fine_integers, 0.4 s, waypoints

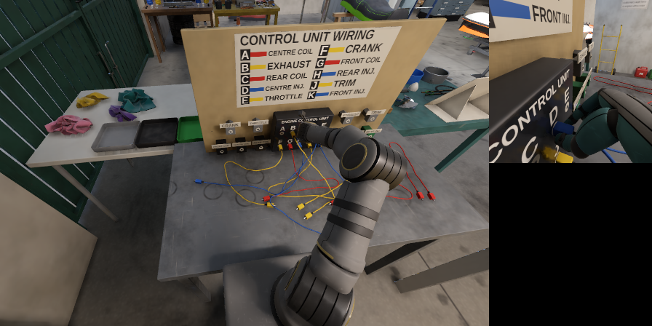R 639 -246 138, 69 -1 -72, -2 -100 0, 4, tips 13 28 104, 13 51 105, 6 38 53. Base. Head -8 49. Camera 17 147 706, 65 -9 -75, -14 -99 0
63932,-24646,13793,29092,-265,11642,365,1312,2805,10350,1304,5106,10495,573,3753,5281,0,0,0,-1413,8550

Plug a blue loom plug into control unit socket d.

63885,-24578,13729,29087,-328,11681,1166,1087,2095,10366,1302,5799,10520,570,3761,5366,31,-32,-3,-1416,8550
